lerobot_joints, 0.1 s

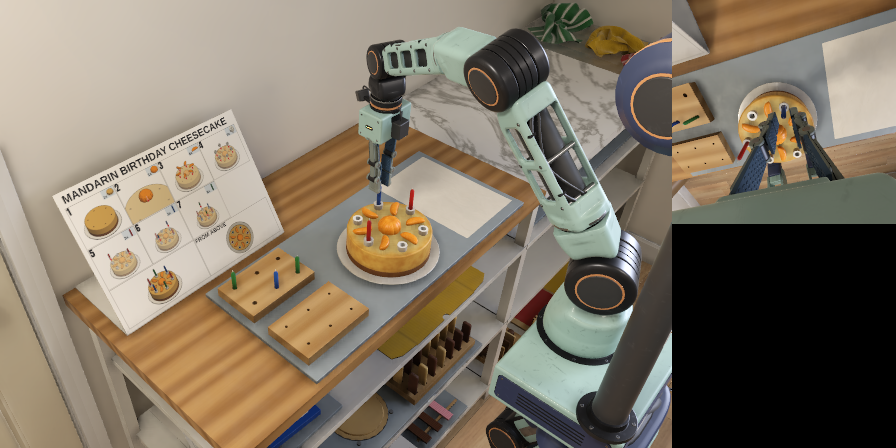R joints -19 32 -38 93 21 63 -24, 540 -73 155, 0 0 -100, -1 -100 0, 23. Torso joints 380. Base. Camera -165 855 1016, 51 -57 -65, -74 -67 1
{"j1.pos": -19.2, "j2.pos": 31.6, "j3.pos": -37.8, "j4.pos": 93.0, "j5.pos": 21.2, "j6.pos": 62.6, "j7.pos": -23.8, "grip.pos": 16, "t1.pos": 379.8, "forward.pos": 0.0, "left.pos": 0.0, "turn_left.pos": 0.0}

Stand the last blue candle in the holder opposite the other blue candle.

{"j1.pos": -21.2, "j2.pos": 29.2, "j3.pos": -38.4, "j4.pos": 90.9, "j5.pos": 19.3, "j6.pos": 66.5, "j7.pos": -20.8, "grip.pos": 17, "t1.pos": 379.8, "forward.pos": -0.2, "left.pos": 0.1, "turn_left.pos": 0.0}
